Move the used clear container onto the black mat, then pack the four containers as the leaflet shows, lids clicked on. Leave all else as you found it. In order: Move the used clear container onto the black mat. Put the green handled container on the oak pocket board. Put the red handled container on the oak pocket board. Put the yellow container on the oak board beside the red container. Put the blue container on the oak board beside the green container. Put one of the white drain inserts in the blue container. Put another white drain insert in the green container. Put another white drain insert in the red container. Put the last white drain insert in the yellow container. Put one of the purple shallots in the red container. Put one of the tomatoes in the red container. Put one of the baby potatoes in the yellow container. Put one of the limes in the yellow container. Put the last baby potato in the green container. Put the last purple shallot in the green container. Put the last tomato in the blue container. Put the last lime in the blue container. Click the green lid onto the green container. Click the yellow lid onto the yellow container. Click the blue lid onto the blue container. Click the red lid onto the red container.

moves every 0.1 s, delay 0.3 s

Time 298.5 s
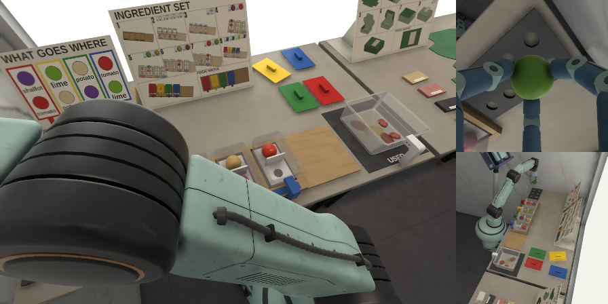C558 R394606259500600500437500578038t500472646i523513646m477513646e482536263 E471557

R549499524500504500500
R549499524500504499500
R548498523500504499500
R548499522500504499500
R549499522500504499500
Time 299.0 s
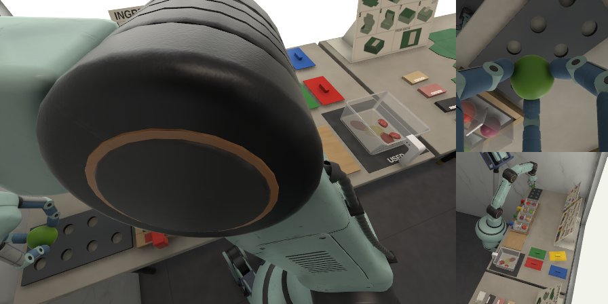C558 R417605271499600500442500582038t500472646i523513646m477513646e504520270 E471557

R549499522500504499500
R548499523500504499500
R548500523500504499500
R549500522501504499500
R549500521501504499500i494495497
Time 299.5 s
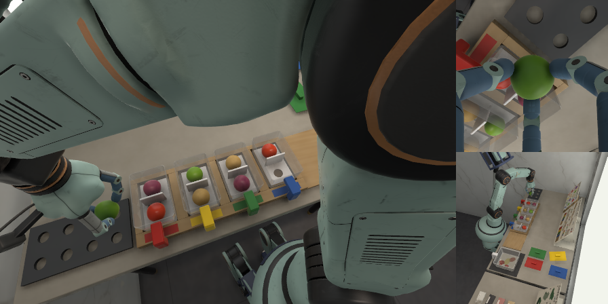C558 R444605283499600500448500586038t500472646i523513646m477513646e528512272 E471557

R551500520500503499500
R551498518500503499500
R551498517500504499500
R551499518501504499500
R552499519501503499500
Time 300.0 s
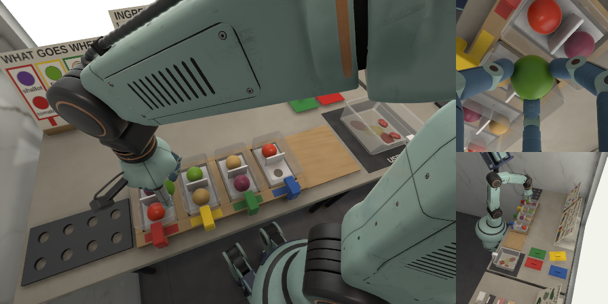C558 R472605295499600499454500589038t500472646i524513646m477513646e550508265 E471557

R552499518500503499500
R552500518500504498500
R551500519501504498500
R552500519501503499500
R551500519500503499500
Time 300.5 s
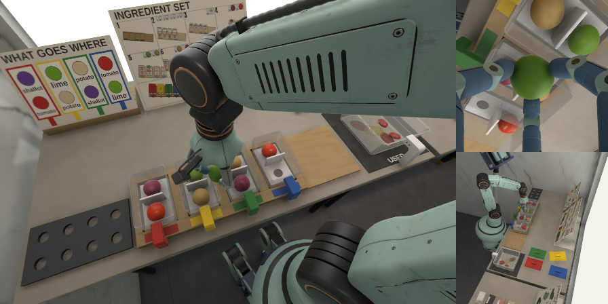C558 R501605304499600499461500592038t500472646i524513646m477513646e560508248 E471557

R551502519500504498500
R547507517500503498500
R533521511
R514533505501501499500
R504531502
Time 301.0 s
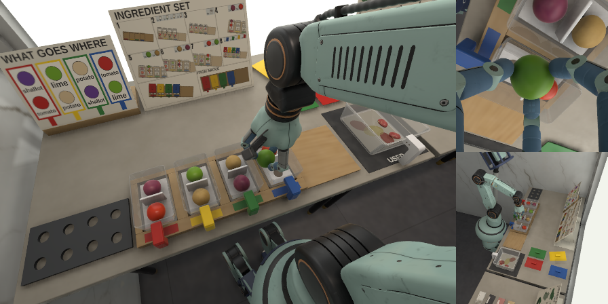C558 R529606314499600499467500594038t500472646i524513646m477513646e547509237 E471557

R501522500t500505499i495498499m505496498
R500512500t500502499i498499499m502499499
R500503500t500499500i501500500m499501500
Rt500497500i503501500m498501500
hold
